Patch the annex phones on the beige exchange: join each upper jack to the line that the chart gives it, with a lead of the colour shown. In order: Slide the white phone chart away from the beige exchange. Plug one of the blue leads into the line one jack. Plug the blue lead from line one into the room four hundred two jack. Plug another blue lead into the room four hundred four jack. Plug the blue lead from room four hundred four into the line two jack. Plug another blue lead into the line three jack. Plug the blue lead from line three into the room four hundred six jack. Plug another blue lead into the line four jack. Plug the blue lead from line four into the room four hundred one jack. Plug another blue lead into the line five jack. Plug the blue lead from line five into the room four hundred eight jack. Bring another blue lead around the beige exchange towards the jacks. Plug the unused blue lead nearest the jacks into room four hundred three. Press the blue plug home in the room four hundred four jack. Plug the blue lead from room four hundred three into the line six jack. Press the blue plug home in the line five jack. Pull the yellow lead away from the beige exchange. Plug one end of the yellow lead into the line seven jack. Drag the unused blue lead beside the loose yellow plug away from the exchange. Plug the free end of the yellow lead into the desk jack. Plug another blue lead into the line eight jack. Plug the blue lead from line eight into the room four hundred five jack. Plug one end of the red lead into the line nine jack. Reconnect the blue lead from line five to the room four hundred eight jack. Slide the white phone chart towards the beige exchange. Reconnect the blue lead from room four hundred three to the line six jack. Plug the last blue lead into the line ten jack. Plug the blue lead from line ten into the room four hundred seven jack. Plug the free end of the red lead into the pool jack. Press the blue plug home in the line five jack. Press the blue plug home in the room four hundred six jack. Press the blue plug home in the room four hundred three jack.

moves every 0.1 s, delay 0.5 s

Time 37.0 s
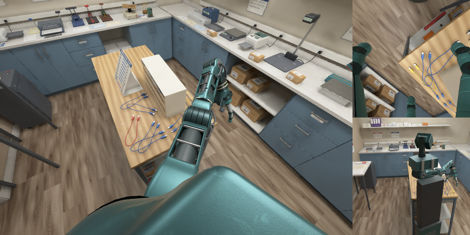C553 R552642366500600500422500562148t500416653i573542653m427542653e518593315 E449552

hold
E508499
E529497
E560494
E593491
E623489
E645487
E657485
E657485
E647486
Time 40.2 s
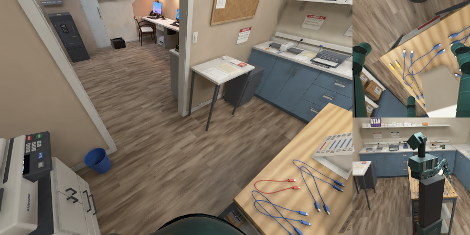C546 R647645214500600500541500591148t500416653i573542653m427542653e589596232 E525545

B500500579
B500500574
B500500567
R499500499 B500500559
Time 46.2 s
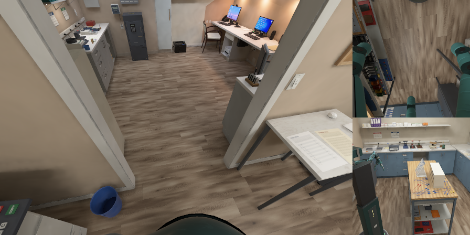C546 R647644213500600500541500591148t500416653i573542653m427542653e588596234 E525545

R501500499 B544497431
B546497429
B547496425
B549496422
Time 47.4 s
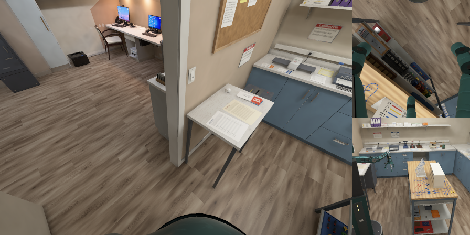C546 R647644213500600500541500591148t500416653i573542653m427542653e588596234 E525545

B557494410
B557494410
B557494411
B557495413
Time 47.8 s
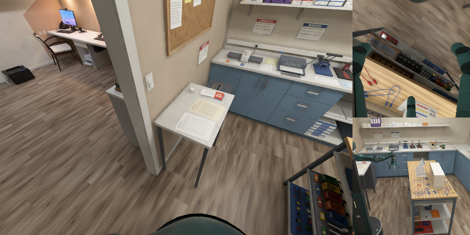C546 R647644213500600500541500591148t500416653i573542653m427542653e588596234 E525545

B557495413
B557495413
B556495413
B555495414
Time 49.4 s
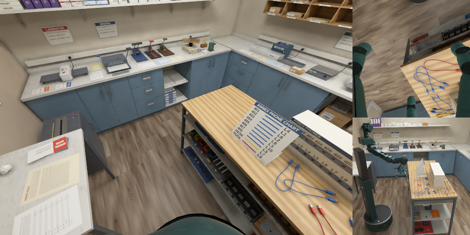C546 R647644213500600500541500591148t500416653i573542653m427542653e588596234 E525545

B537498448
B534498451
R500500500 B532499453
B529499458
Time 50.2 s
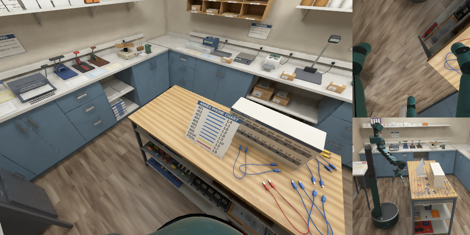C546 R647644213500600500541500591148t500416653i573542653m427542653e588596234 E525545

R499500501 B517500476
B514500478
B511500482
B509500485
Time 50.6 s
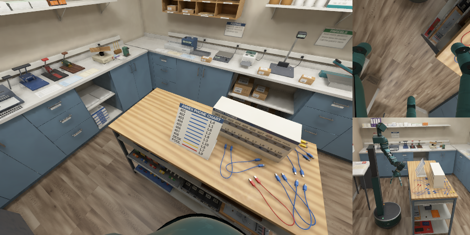C546 R647644213500600500541500591148t500416653i573542653m427542653e588596234 E525545

B506500489
R500500500 B503500493
hold
R500499500
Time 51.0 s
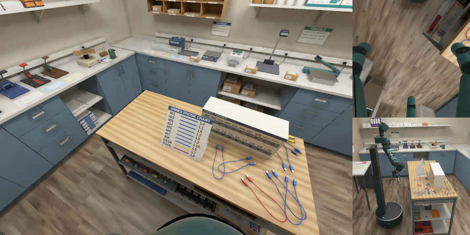C546 R647644213500600500541500591148t500416653i573542653m427542653e588596234 E525545

hold
hold
hold
hold
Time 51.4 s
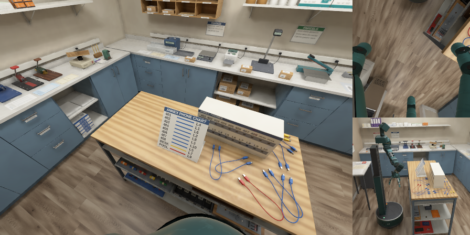C546 R647645213500600500541500591148t500416653i573542653m427542653e589596234 E525545

E497500
E481504
E452509
E424515
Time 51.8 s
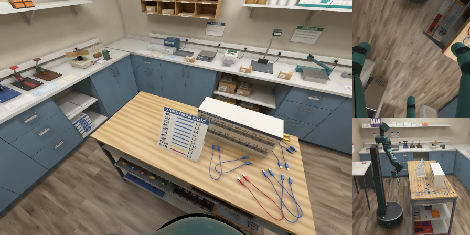C546 R647644214500600500541500591148t500416653i573542653m427542653e589596234 E525545

E409518
E418517
E446511
hold
hold
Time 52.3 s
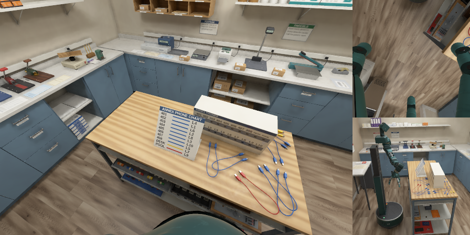C547 R648644223500600500535500594148t500416653i573542653m427542653e588595240 E521546

hold
hold
hold
hold
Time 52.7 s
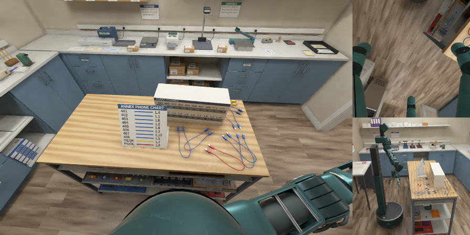C550 R641643272500600500502500600148t500416653i573542653m427542653e580594268 E502550

B502500501
B511500501
B526500500
B541500501
B549500504
B548501504
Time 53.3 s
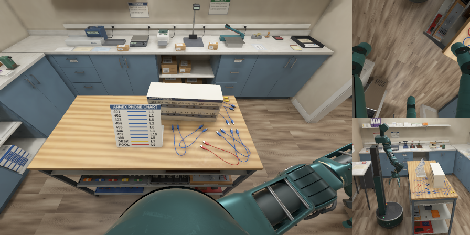C551 R640643277500600500499500600148t500416653i573542653m427542653e578594271 E500550

B538501503
B521500500
hold
hold
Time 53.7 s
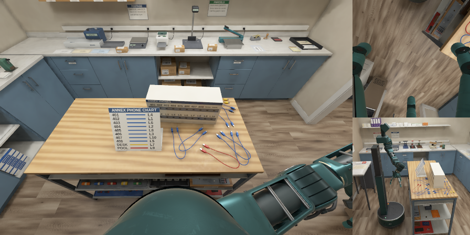C550 R640642278500600501499499600148t500416653i573542653m427542653e578594274 E500550

hold
hold
hold
hold
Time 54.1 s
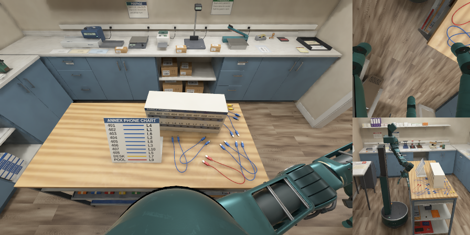C551 R640643275500600499498501600148t500416653i573542653m427542653e578594267 E500550

hold
hold
hold
R500502499
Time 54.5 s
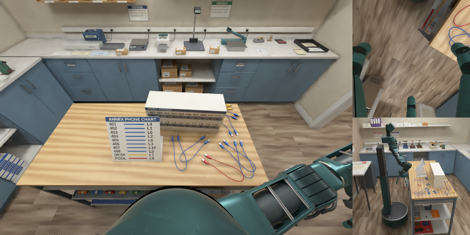C550 R640642278500600501499499600148t500416653i573542653m427542653e578594273 E500550

R500509502e500509500
R499518503e500519500
R499525501e500524500
R500527500e500523500
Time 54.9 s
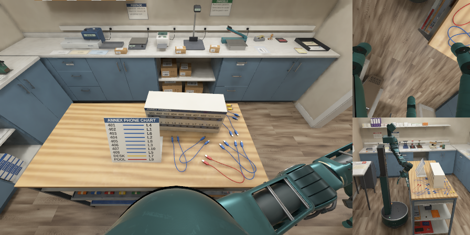C551 R640643277500600500499500600148t500416653i573542653m427542653e578594270 E500550

R500525499e500522500
R500522499e500522500
R500521500e500522500
R500522501e500522500
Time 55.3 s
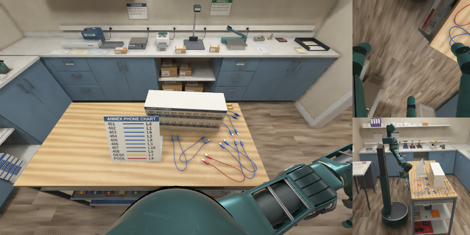C551 R640643277500600500499500600148t500416653i573542653m427542653e578594271 E500550

R500522500e500522500
R500519500e500521500
R500514499e501520500
hold
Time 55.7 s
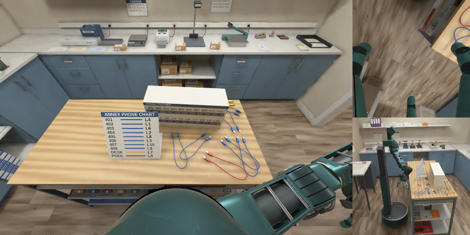C551 R639644277500600500499500600148t500416653i573542653m427542653e578594271 E500550

hold
hold
hold
hold
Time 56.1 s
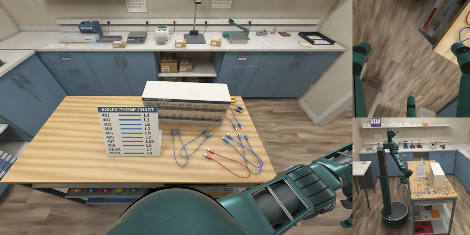C551 R640644277500600500499500600148t500416653i573542653m427542653e578594271 E500550

R497504508502497501500t500503500i498499500m502499500
R493507518504494502500t500508500i493496500m507496500
R489511529507490504500t500512500i490494500m510494500
R485513536509487505500t500510500i491495500m509495500
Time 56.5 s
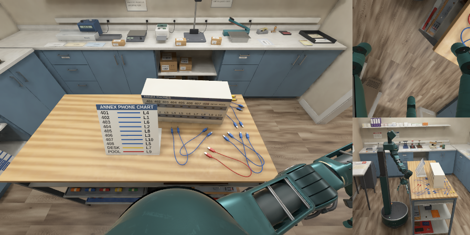C551 R640642277500600500499500600148t500416653i573542653m427542653e578594271 E500550

R482514539510486505500t500507500i491495500m509495500
R482513539510486505500t500505500i491495500m509495500
R481512538510485505500t500505500i491495500m509495500
R479511538510485505500t500506500i491495500m509495500
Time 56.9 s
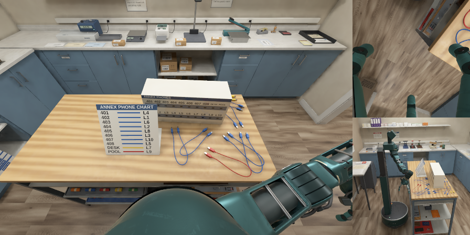C551 R638644282498600504493496600139t500422653i568539653m432539653e577595272 E500550

R477510537510485505500t500507500i491495500m509495500
R475509536509486505500t500508500i490494500m510494500
R474508534509486505500t500508500i496498500m504498500
R472508534510486505500t500508500i496498500m504498500
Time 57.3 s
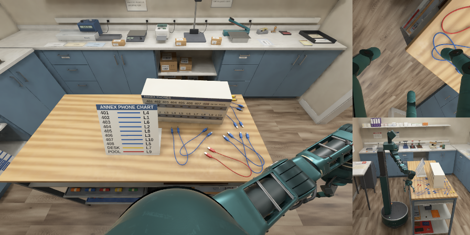C551 R630650298488598516474482595114t500432653i556532653m444532653e574599276 E500550

R472507533510485505500t500508500
R471507532510485504500t500499500i494497499m506497499
R471507532510486504500t500512498i480488495m520488495
R469507531510486505500t500502500i497499500m503499500
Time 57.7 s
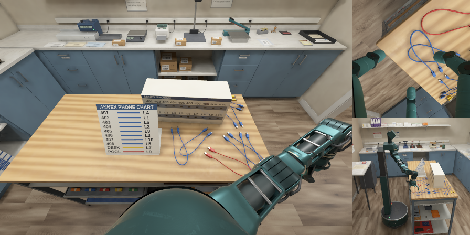C551 R620654313477594525457467584091t500441653i545526653m455526653e570603280 E500550

R468505530510485505500t500502500i506503501m494503501
R468504528510485505500
R467503526510486504500
R467502525510486504500
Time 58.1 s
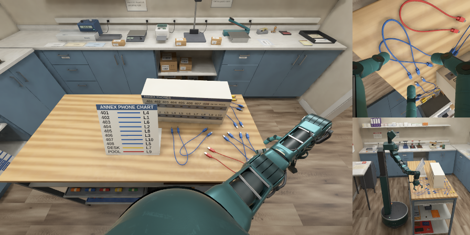C551 R607657327465588531443454568080t500448653i540523652m460523652e565608284 E500550

R466501523510486505500
R466499523510485505500
R466500520510485504500
R465501519510486504500
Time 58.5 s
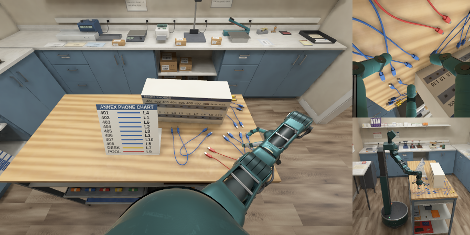C551 R594658339452581534435441547078t500452653i541523652m459523652e560612287 E500550

R464500517510486505500
R463499516510486505500
R463498515511486504500
R462497514511486505500
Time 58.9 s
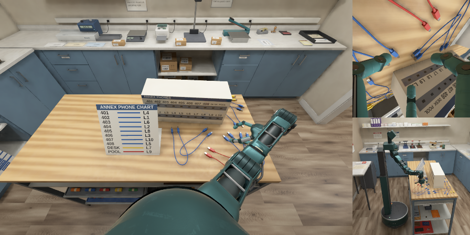C551 R579658349440573533431432524080t500452653i542524652m458524652e555615289 E500550

R462496512511486505500
R462497511510487505500
R461497509511487505500
R461495508511486505500
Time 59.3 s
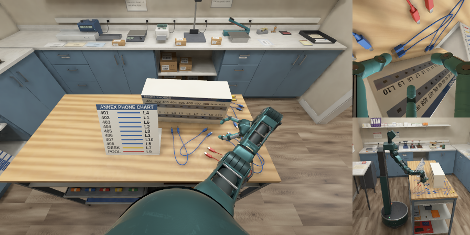C551 R564658355429564529433426500080t500452653i542524652m458524652e549619291 E500550

R461495507511486505500
R461495507511487505500
R462496505511487506500
R463494503511487506500
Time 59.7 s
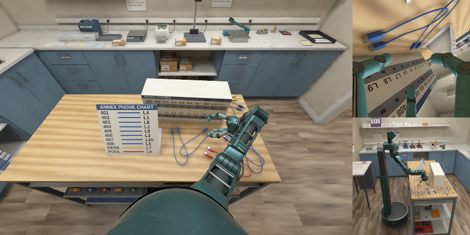C551 R547657360420555523441423476080t500452653i542524652m458524652e543623292 E500550

R463494500512487506500
R462493499512488506500
R462492497512488506500
R462492496512488506500
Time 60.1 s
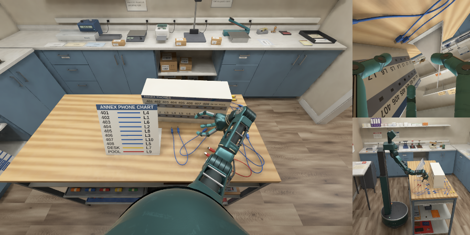C551 R531654362412546514453425453080t500452653i542524652m458524652e537627292 E500550

R462492493512488506500
R463491492511488507500
R464491491511488507500
R466491491511489507500
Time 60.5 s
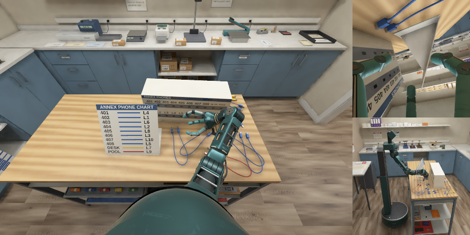C551 R515651362407537504470431434080t500452653i542524652m458524652e532630292 E500550

R474494492509492506500
R483495495506495504500
R492497497503497502500
R498499499501499501500
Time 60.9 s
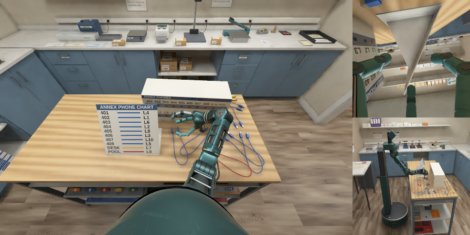C551 R499647359404529493488442420080t500452653i542524652m458524652e526634290 E500550

hold
hold
R496501500
R490502499
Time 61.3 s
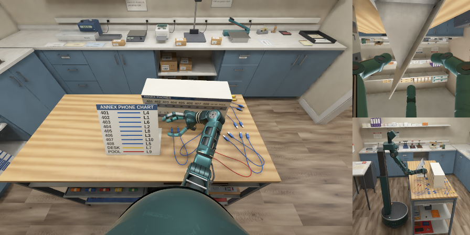C551 R490645356404523486501451413080t500452653i542524652m458524652e522636288 E500550

R484503498
R480504498
R478505497
R478506497
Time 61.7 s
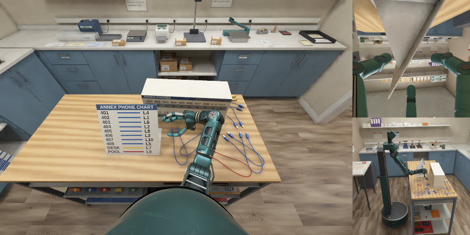C551 R489645355404523485502451413080t500452653i542524652m458524652e521636288 E500550

R478505497
R479505497
R484504497
R490503497
